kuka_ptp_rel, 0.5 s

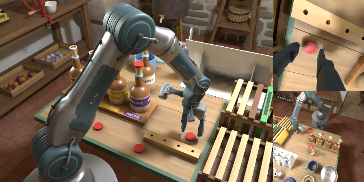R joints 55 34 108 6 41 -38, 342 -410 49, 3 8 -100, 36 93 8, 54. Torso joints 89. Base. Camera -410 -293 829, 79 9 -61, 8 -100 -4

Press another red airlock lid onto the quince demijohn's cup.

PTP_REL {A1 0.23, A2 3.15, A3 0.13, A4 0.41, A5 -3.25, A6 -0.76}
